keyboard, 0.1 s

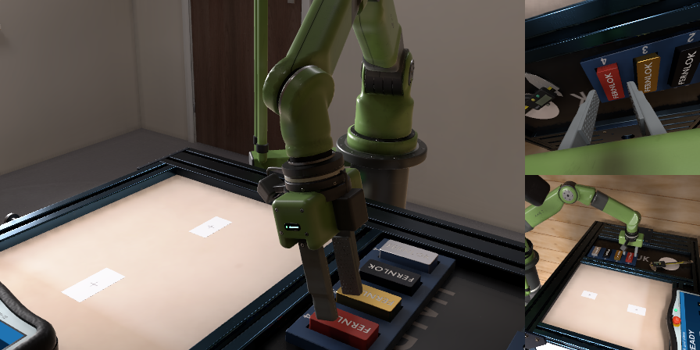R 86 386 557, 21 97 -15, 57 0 82, 47. Camera 431, 0 39 92, 100 0 0

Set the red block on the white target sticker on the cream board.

> d1 f6 s1
